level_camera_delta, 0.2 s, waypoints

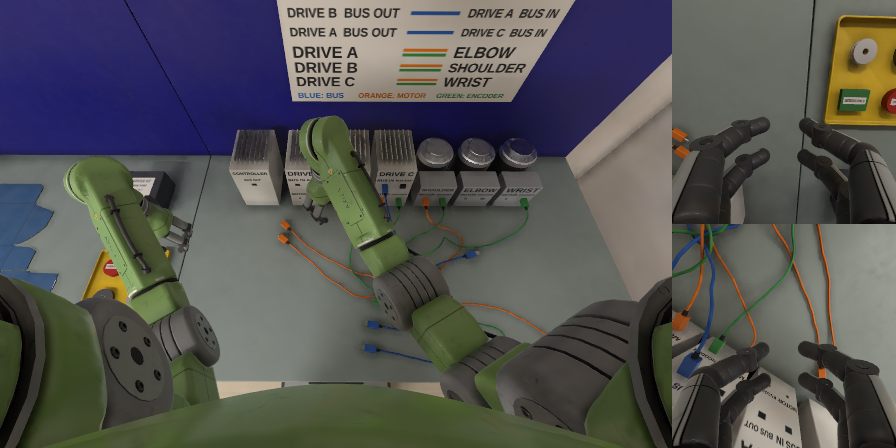R -21 654 390, 0 100 0, -78 0 -62, 28, tips 18 -22 147, 18 22 146, -18 22 147, -18 -22 147. L -397 652 297, 0 100 2, -100 0 0, 28, tips 19 22 147, 18 -22 147, -18 -22 147, -18 23 147. Base. Head 0 62. Camera 1646, 0 88 47, 100 0 0

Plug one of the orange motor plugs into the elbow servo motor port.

R441505512501492502501t500499500i500500500m500501500r500500500 L500500500500500500501t500500500i500501500m500500500r500500500 B500500500
